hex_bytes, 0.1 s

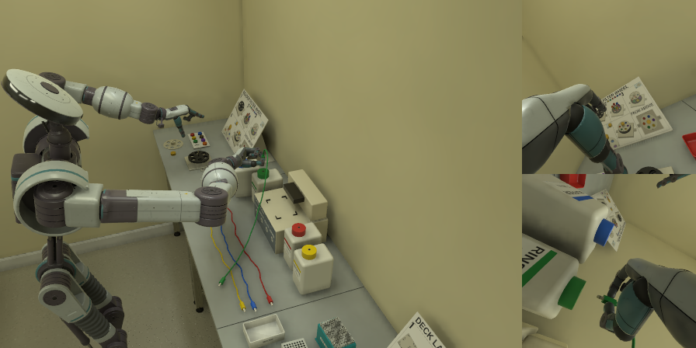R 16 1135 1801, 98 10 16, -15 -8 99, 2, tips 26 41 133, 29 72 135, 9 56 79. L -358 1144 2131, 46 83 32, -69 56 -46, 83, tips 21 14 152, 22 -125 154, 8 -55 93. Base. Camera 1394, 0 56 83, 100 0 0

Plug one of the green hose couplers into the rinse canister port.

8617D28007F37FD7F2FFF8008008008008008008008008008008008008008008004D1800800800800800800800800800800800800
